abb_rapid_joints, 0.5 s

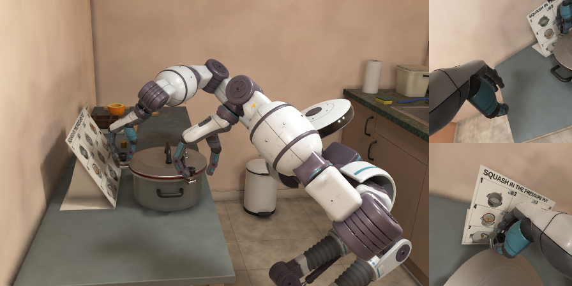R joints 8 135 49 101 90 -85 88, 803 -320 177, 0 2 -100, 72 -69 -1, 25, tips 21 35 153, 34 79 154, 9 81 154. L joints 155 45 -68 108 89 -97 49, 698 119 279, 0 0 -100, -97 26 0, 47, tips 22 -24 153, 34 -91 155, 9 -91 154. Torso joints 156. Base. Camera 1144 1122 762, -41 -84 -34, -90 43 4
T_ROB_R: MoveAbsJ [8.3,135.1,49.1,101.1,89.8,-84.7,88.2], vmax, fine, tool0;
T_ROB_R: g_MoveTo 24.9;
T_ROB_R: Set_thumb [20.7,34.6,152.8];
T_ROB_R: Set_index [33.7,79.0,154.4];
T_ROB_R: Set_middle [9.0,80.9,154.0];
T_ROB_L: MoveAbsJ [155.5,44.7,-67.7,107.9,89.0,-97.2,49.3], vmax, fine, tool0;
T_ROB_L: g_MoveTo 46.5;
T_ROB_L: Set_thumb [21.8,-24.5,153.2];
T_ROB_L: Set_index [33.6,-91.4,154.6];
T_ROB_L: Set_middle [9.2,-91.4,154.1];
Set_torso [156.2];
Set_base [0.0,0.0,0.0];

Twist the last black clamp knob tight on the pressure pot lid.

T_ROB_R: MoveAbsJ [5.8,146.2,45.4,91.5,99.6,-101.5,118.4], vmax, fine, tool0;
T_ROB_R: g_MoveTo 27.4;
T_ROB_R: Set_thumb [20.7,33.5,152.9];
T_ROB_R: Set_index [33.8,80.0,154.4];
T_ROB_R: Set_middle [9.0,82.0,154.0];
T_ROB_L: MoveAbsJ [155.5,44.7,-67.7,108.0,88.9,-97.1,49.4], vmax, fine, tool0;
T_ROB_L: g_MoveTo 46.9;
T_ROB_L: Set_thumb [21.4,-24.3,153.2];
T_ROB_L: Set_index [34.3,-91.7,154.6];
T_ROB_L: Set_middle [8.7,-92.1,154.0];
Set_base [0.1,0.1,0.0];
